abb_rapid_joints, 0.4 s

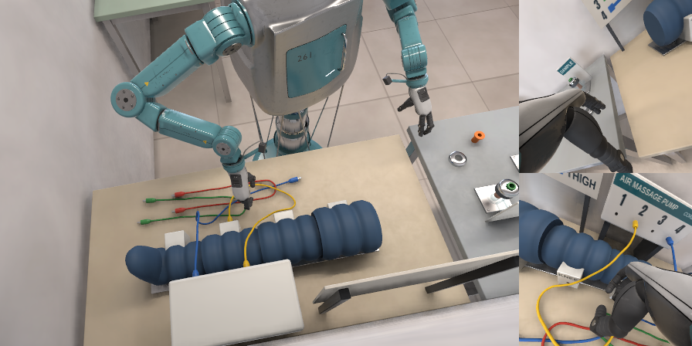R joints -23 70 -7 134 30 -67 92, 312 -338 955, -5 31 -95, 79 -56 -23, 16, tips 17 25 106, 17 69 108, 6 44 74. L joints -13 41 -13 132 12 -70 37, 340 271 932, 0 0 -100, -100 0 0, 96, tips 15 12 123, 21 -106 124, 4 -106 125. Torso joints 431. Base. Camera 713 -454 1928, -42 15 -90, 48 88 -7
T_ROB_R: MoveAbsJ [-23.0,70.1,-6.6,134.1,29.7,-66.5,91.8], vmax, fine, tool0;
T_ROB_R: g_MoveTo 16.1;
T_ROB_R: Set_thumb [17.2,25.1,106.2];
T_ROB_R: Set_index [17.0,68.6,107.6];
T_ROB_R: Set_middle [6.5,43.7,74.0];
T_ROB_L: MoveAbsJ [-13.3,41.2,-13.4,132.3,12.3,-70.2,37.4], vmax, fine, tool0;
T_ROB_L: g_MoveTo 96.0;
T_ROB_L: Set_thumb [15.2,12.0,123.1];
T_ROB_L: Set_index [21.2,-105.6,124.2];
T_ROB_L: Set_middle [4.1,-106.2,125.3];
Set_torso [430.8];
Set_base [0.0,0.0,0.0];

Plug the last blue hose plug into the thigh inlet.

T_ROB_R: MoveAbsJ [-12.9,55.4,-24.7,134.6,11.9,-70.1,83.4], vmax, fine, tool0;
T_ROB_R: g_MoveTo 16.3;
T_ROB_R: Set_thumb [17.3,25.2,106.1];
T_ROB_R: Set_index [16.9,69.0,107.8];
T_ROB_R: Set_middle [6.5,43.7,74.2];
T_ROB_L: MoveAbsJ [-13.3,41.2,-13.3,132.3,12.3,-70.1,37.5], vmax, fine, tool0;
Set_base [0.2,-0.1,0.0];
